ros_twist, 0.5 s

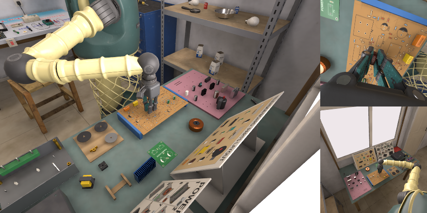R 456 -605 71, 0 0 -100, -84 54 0, 12. Base. Camera 644 -1177 629, -18 71 -68, 97 24 0

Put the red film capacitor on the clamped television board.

twist: {linear: {x: 0.000, y: -0.002, z: -0.015}, angular: {x: 0.00, y: 0.00, z: 0.00}}
gripper: {position: 0.008}
cmd_vel: {linear: {x: 0.000, y: 0.000}, angular: {z: 0.000}}
